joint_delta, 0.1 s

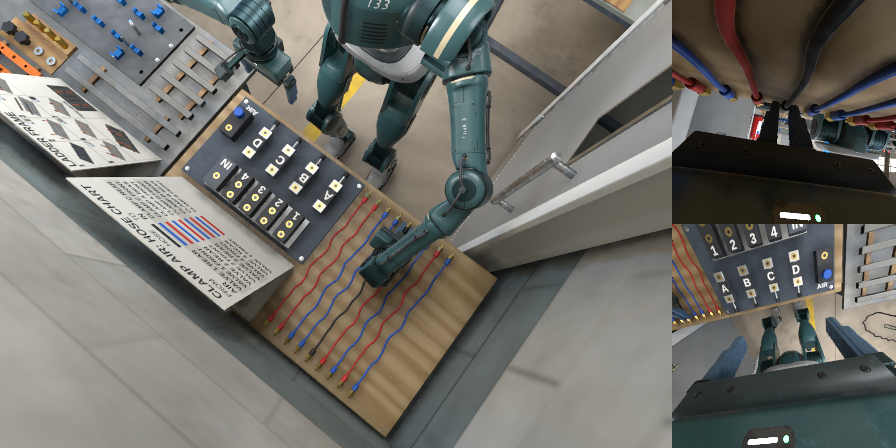R joints 101 23 -72 110 -72 107 -89, 350 -48 345, 0 0 -100, 0 -100 0, 110. L joints 71 44 -110 59 108 -106 14, 351 380 19, -79 0 -61, -1 -100 0, 14. Torso joints 475. Base. Camera 642 363 1208, -15 -12 -98, -61 79 0

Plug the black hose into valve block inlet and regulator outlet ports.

R499501499501499499500500 L537520484540514489520486 T501 B500500500
